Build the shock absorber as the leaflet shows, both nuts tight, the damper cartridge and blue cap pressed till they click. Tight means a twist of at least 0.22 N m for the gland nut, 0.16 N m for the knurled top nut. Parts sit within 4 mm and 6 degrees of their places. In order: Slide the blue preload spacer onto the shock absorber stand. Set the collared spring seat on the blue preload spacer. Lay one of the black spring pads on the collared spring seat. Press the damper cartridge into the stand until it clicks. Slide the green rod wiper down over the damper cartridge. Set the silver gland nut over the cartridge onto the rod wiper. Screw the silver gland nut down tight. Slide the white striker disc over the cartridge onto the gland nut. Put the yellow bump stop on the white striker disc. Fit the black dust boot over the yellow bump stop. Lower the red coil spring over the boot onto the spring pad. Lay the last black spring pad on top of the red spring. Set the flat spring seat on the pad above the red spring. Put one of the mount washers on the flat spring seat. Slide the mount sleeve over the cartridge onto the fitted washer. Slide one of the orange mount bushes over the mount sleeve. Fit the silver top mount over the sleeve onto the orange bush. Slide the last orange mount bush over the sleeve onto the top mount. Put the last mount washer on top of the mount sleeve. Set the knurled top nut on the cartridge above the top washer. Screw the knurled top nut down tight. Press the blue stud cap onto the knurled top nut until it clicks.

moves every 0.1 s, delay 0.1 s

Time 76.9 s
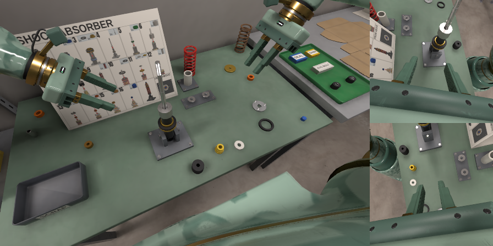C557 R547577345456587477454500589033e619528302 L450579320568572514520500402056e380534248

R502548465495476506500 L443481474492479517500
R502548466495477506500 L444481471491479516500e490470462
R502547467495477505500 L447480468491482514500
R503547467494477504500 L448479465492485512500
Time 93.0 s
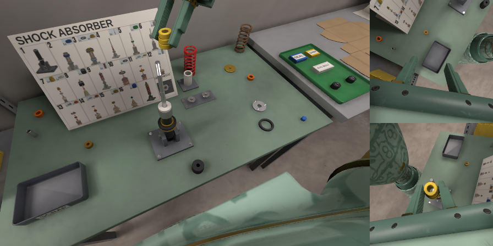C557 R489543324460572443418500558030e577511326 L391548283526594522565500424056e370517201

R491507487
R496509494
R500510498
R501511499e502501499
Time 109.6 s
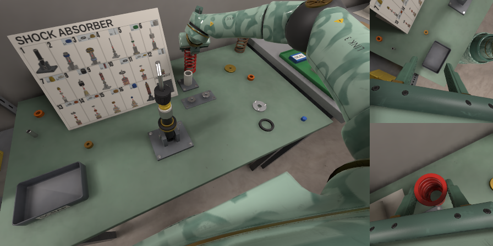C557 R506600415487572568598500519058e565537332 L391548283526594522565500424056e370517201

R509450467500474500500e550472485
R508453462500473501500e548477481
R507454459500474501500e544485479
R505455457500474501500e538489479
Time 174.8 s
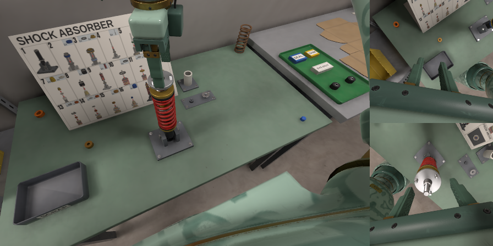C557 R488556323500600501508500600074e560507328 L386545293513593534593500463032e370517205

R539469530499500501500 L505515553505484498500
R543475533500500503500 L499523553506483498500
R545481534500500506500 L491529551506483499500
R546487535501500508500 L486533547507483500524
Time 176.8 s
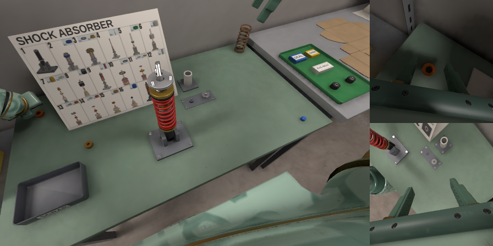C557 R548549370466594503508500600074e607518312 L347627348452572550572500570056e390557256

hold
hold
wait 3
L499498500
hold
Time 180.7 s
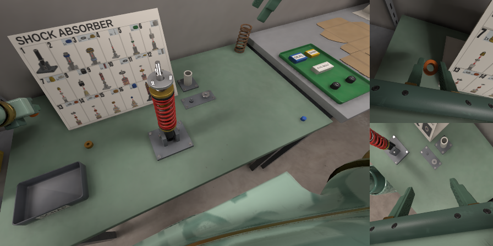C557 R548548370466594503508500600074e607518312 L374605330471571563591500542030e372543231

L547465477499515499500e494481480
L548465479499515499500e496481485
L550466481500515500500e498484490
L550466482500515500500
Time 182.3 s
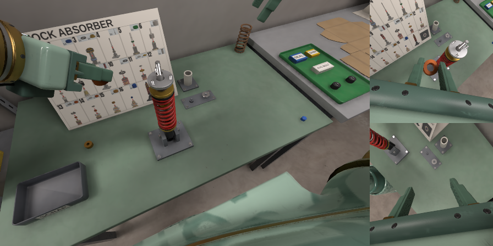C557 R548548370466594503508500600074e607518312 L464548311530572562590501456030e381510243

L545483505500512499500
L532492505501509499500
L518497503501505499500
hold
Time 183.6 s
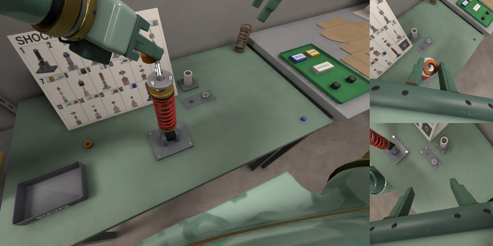C557 R548548370466594503508500600074e607518312 L485543319540572557582500442030e396506259

L502508502
L500513499
L500518499
L500518500
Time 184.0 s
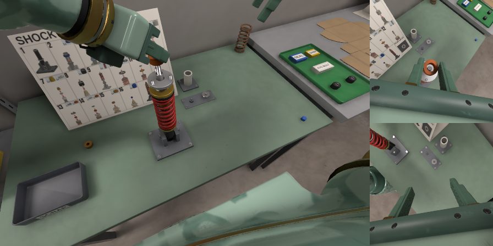C557 R548548370466594503508500600074e607518312 L487549321540572557582500442030e398509263

L500515500
L500513499
L500511499
L500506499
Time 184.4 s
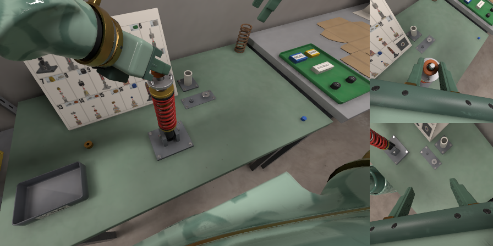C557 R548548370466594503508500600074e607518312 L487555321540572557582500442030e397512263

hold
hold
hold
L500499500500500500517
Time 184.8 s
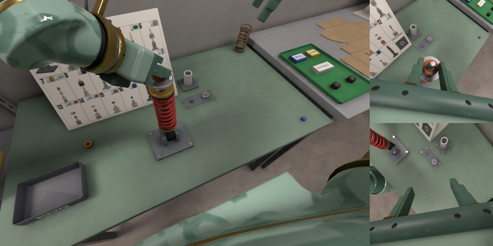C557 R548548370466594503508500600074e607518312 L487557321540572557582500442031e397513264

hold
hold
L500500499
L500497499
L500492499
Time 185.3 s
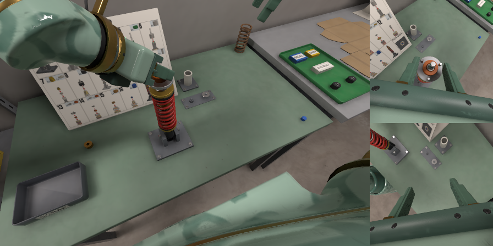C557 R548548370466594503508500600074e607518312 L487556321540572557582500442048e397513264

R498501500500499499500 L496488497e497491494
R494504500500497498500 L489488493500498500500e492490489
R488516501500493497500 L476490488500495500500e483493481
R484533502500490495500 L462491484500493500500e474496471
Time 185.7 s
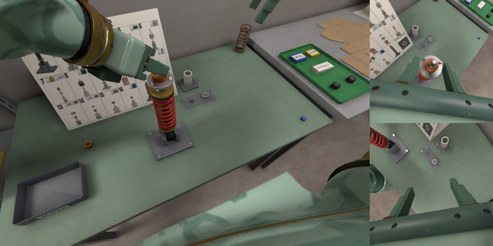C557 R546550370468595501505500600074e605518313 L483552319539572558583500444048e395510261

R482546502500488494500 L452494483500492500500e469500463
R481551502501487494500 L446496484500492500500
R482553502501487494500 L444499484500492500500
R483554502502487493500e481512514 L443500485499491501500
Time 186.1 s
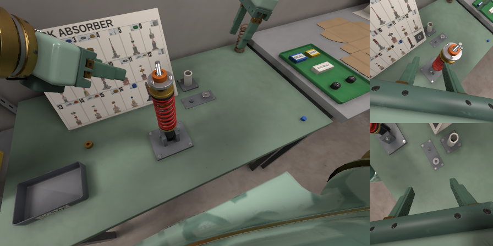C557 R537574372478598496484501599074e597523320 L459550311531571563590500456048e379512240

R484554503502487494484e479513514 L443501486499491501500
R484554503502486494500 L444501486500491500500
R484554503503486494500 L444501486500491500500
R484554503503487494500 L443501486499491500500
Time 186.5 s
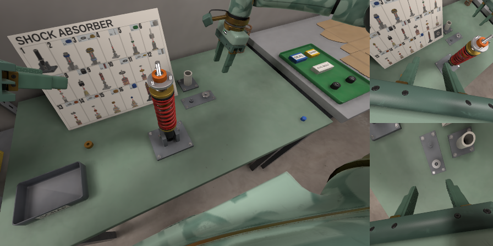C557 R530595373488599495466501594058e590528325 L437550306524571566594500467048e372516223

R486554503504487494500 L442501486499490500500
R487552503504487495500 L442500487500490501500
R490544503504489496500 L444498487500491501500
R494533502503492497500 L446496487500492500500
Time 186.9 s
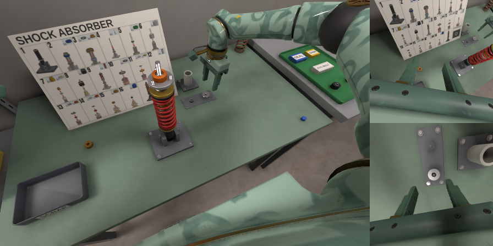C557 R524620374498600498447500585058e576540330 L409550299513571569598500482048e369526199

R497520501502495498500 L454492489500492500500
R499508501 L469489493500494500500
L484490496
L494495498499498501500
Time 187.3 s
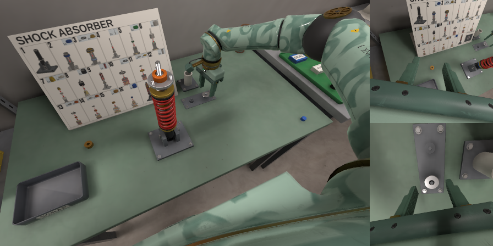C557 R523626375500600500443500582058e573543331 L395547296508571570599499489048e369528191

hold
L501499500500500500500
hold
L500500500
hold
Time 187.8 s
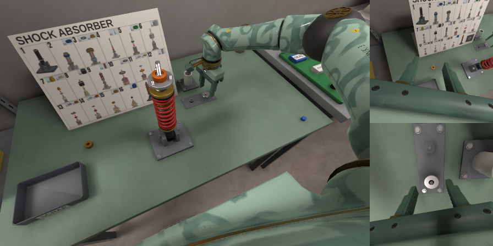C557 R523626375500600500443500582058e573543331 L394546295507572569600500490048e369528191

hold
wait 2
R500506499
R499512499
R499514499
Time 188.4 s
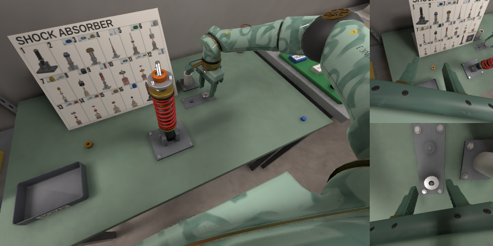C557 R523627375500600500443500582058e573543331 L394546295507572569600500490048e369528191

R500512499500500500460
R501507499500500500460
R501502500500500500460
hold
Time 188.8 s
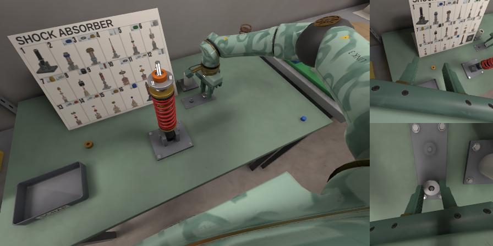C557 R523632375500600500443500582032e571546331 L394546295507572569600500490048e369528191

hold
hold
R500491500
R499480498501499500500 L500500500
R495466492500497500500
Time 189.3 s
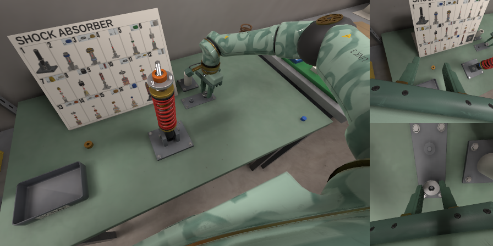C557 R523629375500600500443500582032e572545330 L394546295507572569600500490048e369528191

R490458485500496500500
R487453479500495500500
R484451475499495499500
R483451474499495499500
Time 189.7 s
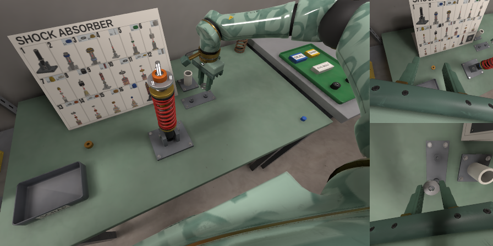C557 R518611368500600501438499578032e576535330 L394546296507572569600500490048e369528191

R482452473499494500500
R482452472499494500500
R481452471499494500500
R480453471499495500500
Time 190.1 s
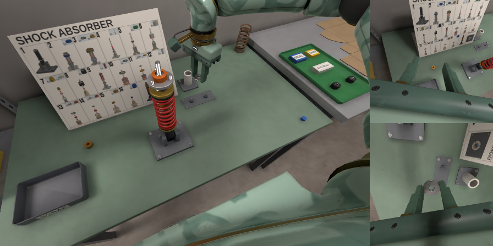C557 R510590356500600500432500573032e577524329 L394546296507572569600500490048e369528191

R480452471500495500500
R480453470500494499500
R480453469499494499500
R480454469499494500500
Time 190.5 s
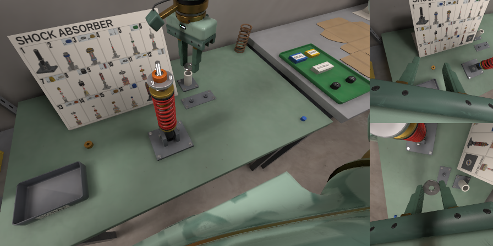C557 R501569343500600501426500567032e573513328 L394546296507572569600500490048e369528191

R480455470500495500500
R480457470500495500500
R480462470499495500500
R484475476499496500500
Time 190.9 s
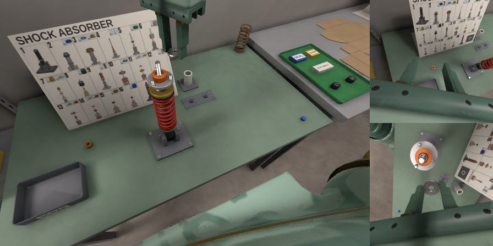C557 R493550330500600500421500561032e566501325 L394546296507572569600500490048e369528191

R489487483500497500500
R495495492
R499499497
hold
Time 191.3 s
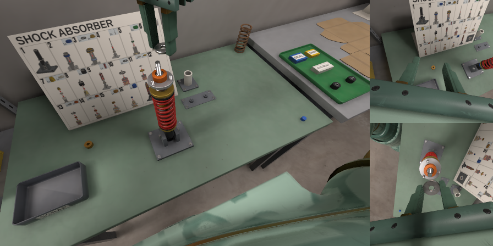C557 R489545324500600500419500558032e560497323 L394546296507572569600500490048e369528191

hold
R495501494
R491502489
R493505491
R496508495
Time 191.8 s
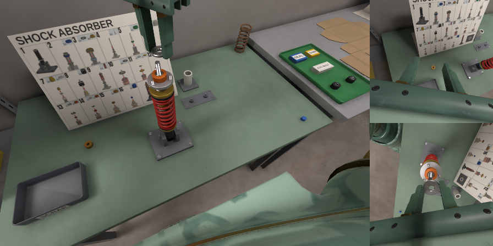C557 R487546321500600500419500558032e558497323 L394546296507572569600500490048e369528191

R499508498
R500508499
R501511499e501504502
R501514500e501504502
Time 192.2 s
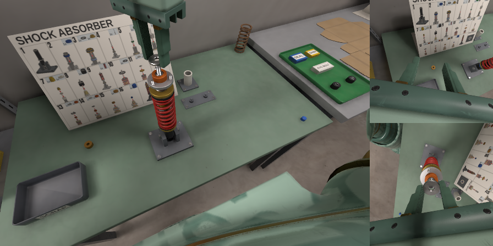C557 R485549320500600500419500558032e557499324 L394546296507572569600500490048e369528191

R501514500
R501512500
hold
R500501500
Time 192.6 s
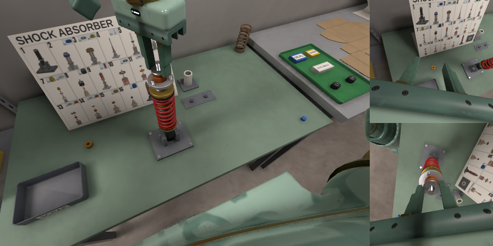C557 R486555320500600500419500558032e558501325 L394546296507572569600500490048e369528191

hold
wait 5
R501499500500500500518
hold
hold
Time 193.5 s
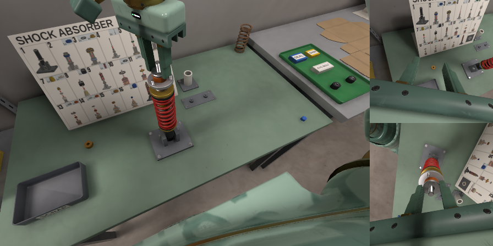C557 R486556320500600500419500558034e558501325 L394546296507572569600500490048e369528191

R500500500
R503496502500502501500 L502502501
R507489505499505501500 L505506504499502500500
R518486512497510502500e506498498 L509518509498504501500e499496508
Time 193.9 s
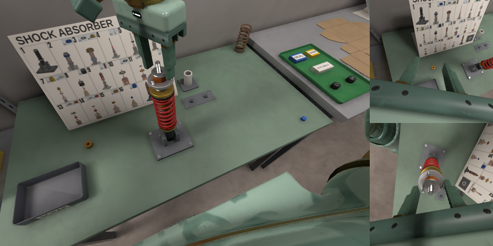C557 R486555321500600500419500559050e559501325 L395547296507572569600500490048e370528192

R531489522496515503500e536504498 L512536512498505501500
R540493530496518505500 L513548514497506501500
R543497533496520506500 L514553513497506500500
R544500534496521505500 L513556513497506500500
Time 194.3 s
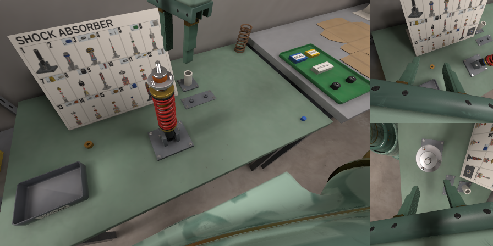C557 R498550330494600495433500574050e572503324 L399561301511575566598500483048e369528197

R544501534496520505500 L512557513497507501500
R543501535497520506500 L512557512497507501503
R543503534498521506500 L512556512497507501500
R544502535498521506500 L512557512497507501500
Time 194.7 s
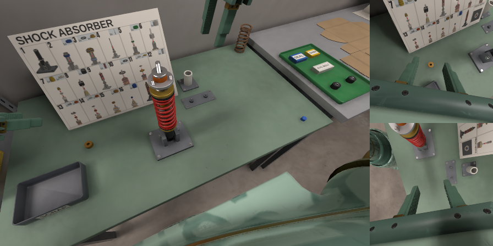C557 R517551345483598492459500591050e591510320 L405586307517578560596500473051e368532207

R543501535499520506500 L511556511497506501500e504515532
R543500536499520506500 L510557510497506501500
R542498534500519506500 L509555510497506502500
R534494528500516505500 L508548508498505501500
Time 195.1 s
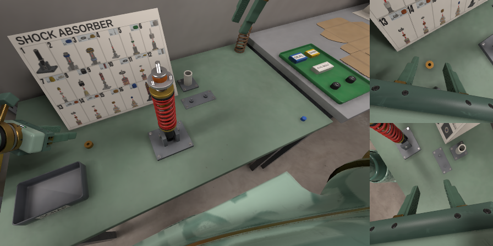C557 R536551361471596497490500599050e603516315 L409611312522581554593500463051e369539220

R523490520500512503500 L505535505499504501500
R512490511501508501500 L502520501
R504494503 L500508500500501500500
hold
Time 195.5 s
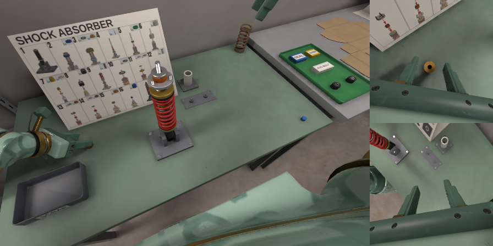C557 R548548370466594503509501600050e606517312 L412627314524583551590500457051e372547228

hold
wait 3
L500499499
hold
hold
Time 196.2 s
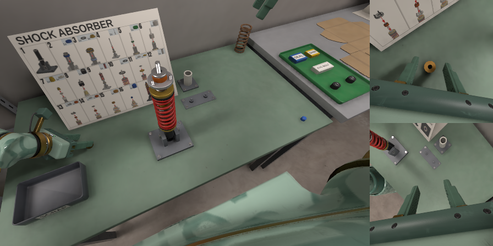C557 R548548371466594503510500600050e606517312 L412627314524583551590500457051e372547228

L501505501500495500500
L502511502500491500500
L502515501500491500500
L500514500500493500460
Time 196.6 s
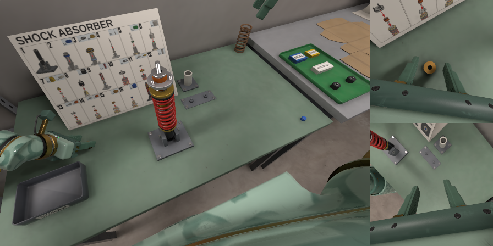C557 R548548371466594503510500600050e606517312 L412631314520583552593500464051e372549229

L500509499500496500460
L500503499500499500466
hold
hold
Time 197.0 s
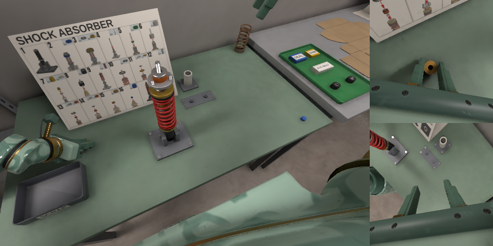C557 R548548371466594503510500600050e606517312 L412634315518583553595500469026e373553229

hold
L502491499e498492501
L506478499500501500500
R500499499 L515463500
L525453499500502500500
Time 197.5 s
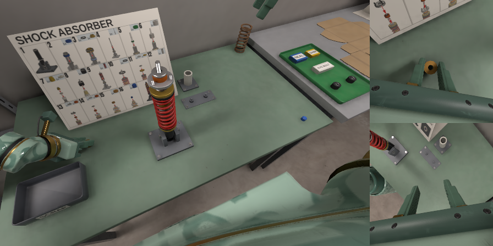C557 R548548370466594503510500600050e607517312 L414627314518583553595500468026e372548228

L532450499
L536449499499503500500e502477513
L538451499499503500500e505473519
L538451499500502500500
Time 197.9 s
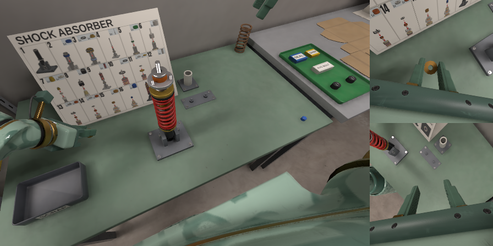C557 R548548370466594503510500600050e607517312 L428605314519583553594500466026e373538233

L539451499500502500500
L539452499500503500500
L539452500500503500500
L540453499
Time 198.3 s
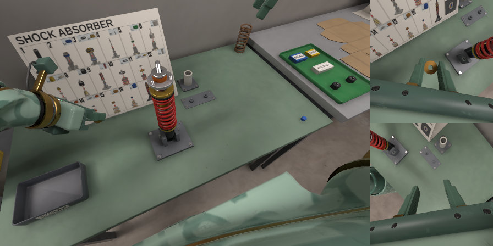C557 R548548370466594503510500600050e607517312 L443587315520583552593500463026e376530241

L540453499500502500500e521469525
L539454499500503500500e523466522
L540453499e526468522
L541454499500502500500e529471521
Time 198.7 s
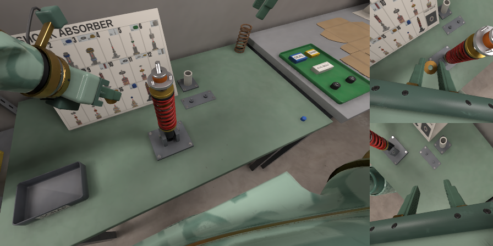C557 R548548371466594503510500600050e606517312 L460566315522583552592500460026e384517251

L541456500500502500500e531471519
L540460500500502500500e531473516
L532474499500502500500e524482512
L523486499
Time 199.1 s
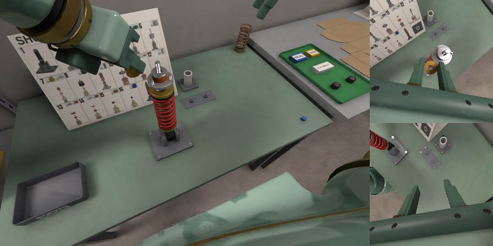C557 R548548370466594503510500600050e606517312 L478547315523583551591501458026e398504260

L511494499
L503499499
hold
hold
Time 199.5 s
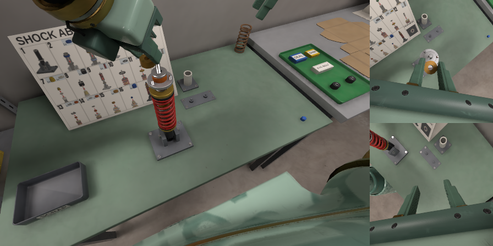C557 R547548371466594503510500600050e606517312 L484544315523583550590500457026e403501263

L503500507
L506501514
L507504515
L506507513
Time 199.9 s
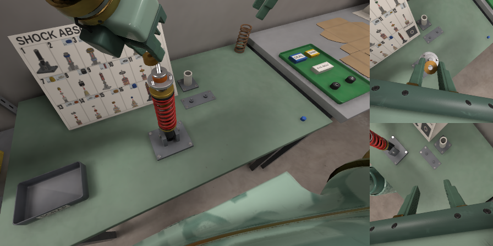C557 R548548371466594503510500600050e606517312 L485544318523583550590500457026e405502264

L503508507501500499500
L501508501
L500509499
L500510499
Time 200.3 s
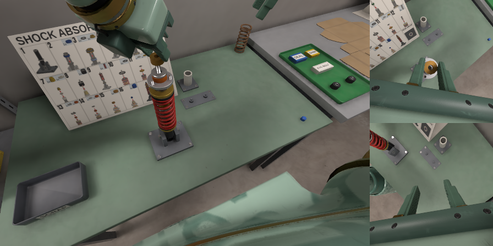C557 R548548371466594503510500600050e606517312 L487548322524583551590500457026e406504267

L500511500
L500510500
L500506500
hold
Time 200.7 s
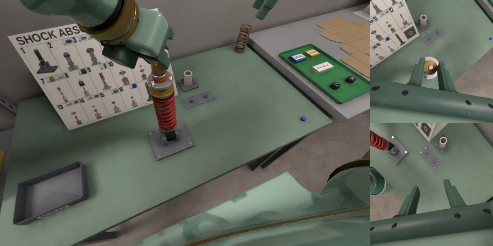C557 R548548371466594503510500600050e607517313 L487552322524582551590500457026e406506268

hold
hold
L501505500499508501500
L501505500499518501500
L502505499499527501500
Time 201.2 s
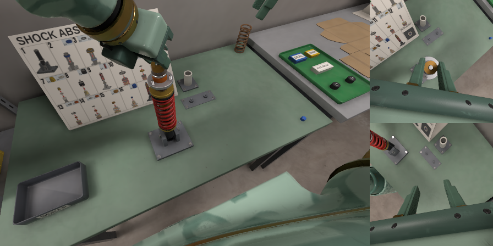C557 R548548371466594503510500600050e606517313 L487552322526582550588500453026e405507267

L502505499499534501500
L502505498499538501500
L502505498500537500500
L501504499500530500500
